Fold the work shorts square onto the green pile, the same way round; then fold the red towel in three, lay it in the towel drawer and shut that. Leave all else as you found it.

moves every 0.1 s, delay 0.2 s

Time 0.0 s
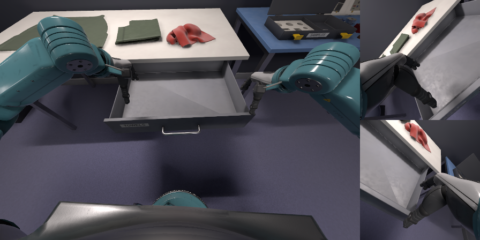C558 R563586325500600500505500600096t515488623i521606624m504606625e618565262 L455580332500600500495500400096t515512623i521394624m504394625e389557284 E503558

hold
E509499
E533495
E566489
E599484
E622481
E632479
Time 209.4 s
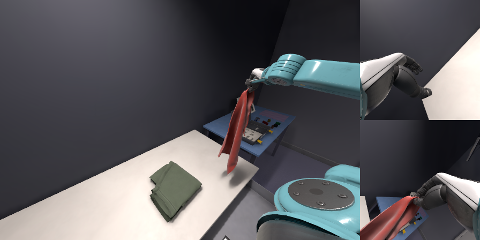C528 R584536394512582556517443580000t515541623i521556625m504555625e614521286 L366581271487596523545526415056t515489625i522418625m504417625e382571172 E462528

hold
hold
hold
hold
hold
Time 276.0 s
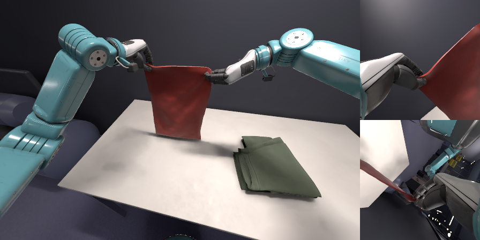C542 R527547355434534567434518427000t511540624i521552625m504556625e611535283 L470543367522583551473556422001t516460623i520444625m504444625e407565294 E500542

R496520479499497499500 L496519480493500502500
R496520478498497499500 L495519479492501502500m500506498
R496521479498498499500 L495520479492501502500
R496521479499498499500 L496521480492500502500
R496521479499497499500 L496521480492500502500t501483493m500506497
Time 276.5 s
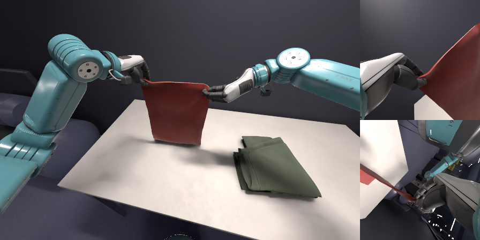C542 R525557344432537563438517423000t511540624i521552625m504556625e616539279 L468553356520590539470544415001t516460623i520444625m504444625e402569290 E500542

R496520479498497499500 L496521480492500502500i500513495
R496521479498497498500 L495521480492500502500
R496521479499497498500 L496521480492501502500
R496521479499497499500 L496520480492501502500
R496520479498497499500 L496520480491500502500
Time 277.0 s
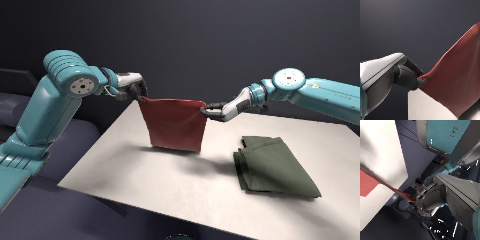C542 R522568332430540559442517420000t511540624i521552625m504556625e619542275 L465564345517595527469531410000t516460624i521445625m504445625e398572285 E500542

R496520479498497499500 L495520480491500503500
R496521479498497499500 L495520480491501502500
R495520479498497499500 L496520480491501502500
R495520478498497498500 L496521480491500502500
R496520478499497498500 L496521480491500503500
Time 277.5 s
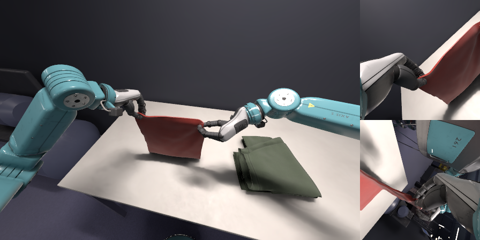C542 R520579321428543554446515417000t511540624i521552625m504556626e621546272 L463575334513598512467516407000t516460624i521445625m504445625e395575281 E500542

R496521479499497499500 L496521480491500503500
R496521479498497499500 L496520480491500502500
R496521479498497498500 L495521480491501502500
R496520479498497498500e500501500 L495521480491501502500
R495521479498497499500e500503500 L496521480491501502500
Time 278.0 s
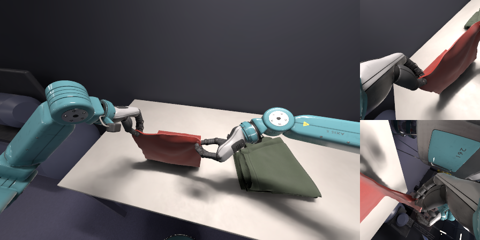C542 R518590310426546550451515414000t511540624i521552625m504556626e622549271 L460586323509600496467500406000t516460624i521445625m504445625e392578276 E500542

R495521480498497499500 L496521481491500502500
R496521480499497498500 L496521481491500503500
R496519481499497498500 L496520482491500503500
R497518482498497499500 L496518483492500502500
R497515486 L497515487493500501500
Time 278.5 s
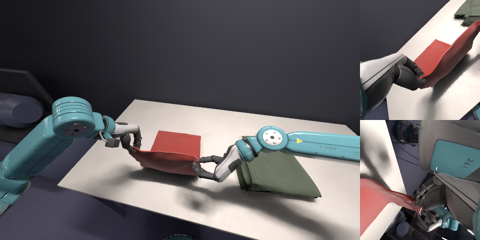C542 R515601299425549545456514411000t511540624i521552625m504556626e622552271 L458597312505598481466483407000t516460624i521445625m504445625e390581271 E500542

R498511490499499499500 L498511490495500501500
R499506494500499499500 L499506495497500501500
hold
hold
hold
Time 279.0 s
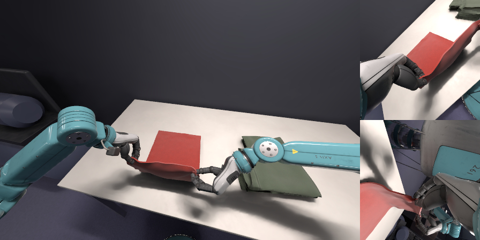C542 R514606295425550542458513410000t511540624i521552625m504556626e621554271 L457602307503596473467476409000t516460624i521445625m504445625e389582269 E500542

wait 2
L500500500
hold
R500502501 L500502501
R500505502499500500500 L500506502
R500509503498500499500 L501510503499500501500
R501512505497500499500 L501514505
R501515507497500499500 L501516507499499501500
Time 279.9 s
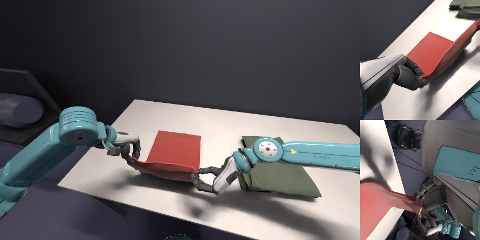C542 R514607295424550542458513410000t511540624i521552625m504556626e621554272 L457603308503596473467476409000t516460624i521445625m504445625e389583269 E500542

R501517508497500498500 L501518509499499502500
R501517509496500498500 L502518509499499502500
R502516510496500498500 L502518510499499502500
R502515511497500498500 L502518511499499501500
R502515511496501498500 L502518511499499501500
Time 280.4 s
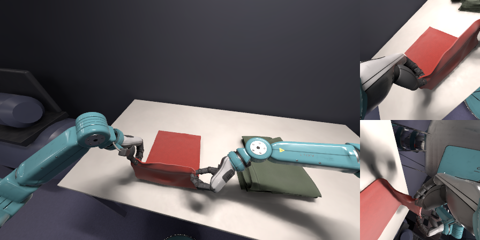C542 R515615299426555538459508409000t511540624i521552625m504556626e617559275 L458612312501596471469473409000t516460624i521446625m504445625e392586269 E500542

R502515512496501498500 L502517512499499502500
R502515513496500498500 L503516513499499502500
R502515513496500498500 L503515514499499502500
R502514514496500498500 L502516514498499502500
R502513514496500498500 L502516514498499502500
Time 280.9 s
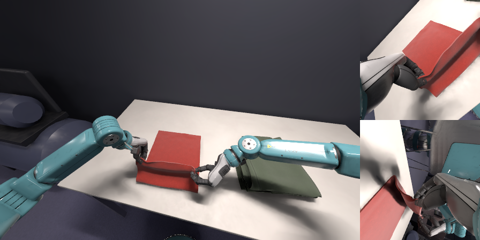C542 R516623305428560534459503409000t511540624i521552625m504556626e613563278 L459621318498595468471469409000t516460624i521446625m504445625e396589271 E500542

R502513514496500498500 L503515515499498502500
R502513514496500498500 L503514515499498502500
R502513514496500498500 L503514515499499502500
R502513514495501497500 L502515515499499502500
R502513515495501497500 L503515515499499502500
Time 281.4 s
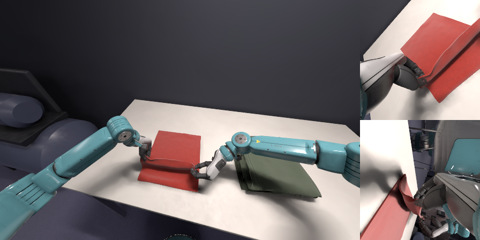C542 R517630312430565529459497409000t511540624i521552625m504556626e607566282 L460629326496594465475465410000t516460624i521446625m504445625e402590275 E500542

R502512515495500498500 L503515515499499502500
R502512514496500498500 L503515515498498502500
R502512514496500497500 L502514514498498502500
R502512513496500497500 L502513513499499502500
R501510511496500498500 L502512511499499502500
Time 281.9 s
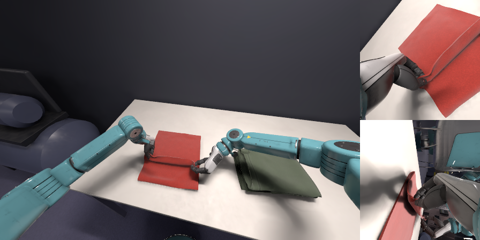C542 R518637319433570524459491409000t511540624i521552625m504556626e599570287 L462637333493592462478461410000t516460624i521446625m504445625e409591279 E500542

R501508508497500499500 L501510508
R501505505498501499500 L500506505
hold
R500501501
hold
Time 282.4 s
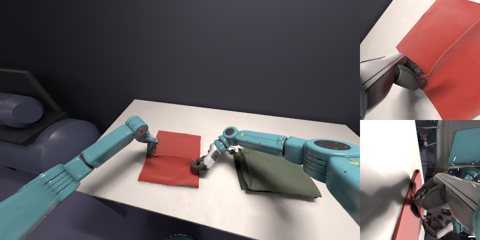C542 R519641323434573520458487410000t511540624i521552625m504556626e594572289 L462641337492591460480459411000t516460624i521446625m504445625e413591281 E500542

hold
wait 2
R499498497 L500498499
R499495494 L500495497
R499492490 L500492494
R498490486 L499490492
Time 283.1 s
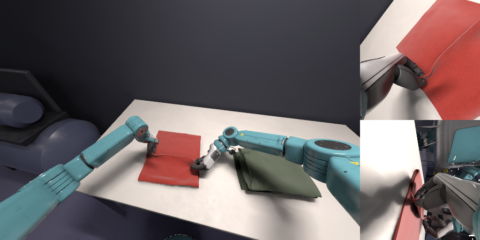C542 R518641322435573520458487410000t511540624i521552625m504556626e595571289 L462640337492592461480460411000t516460624i521446625m504445625e412591280 E500542

R497489483 L499489490
R497489482 L499489489
R497490482 L499490488e492496498
R497491481 L498490488
R497492480e509492497 L498491488
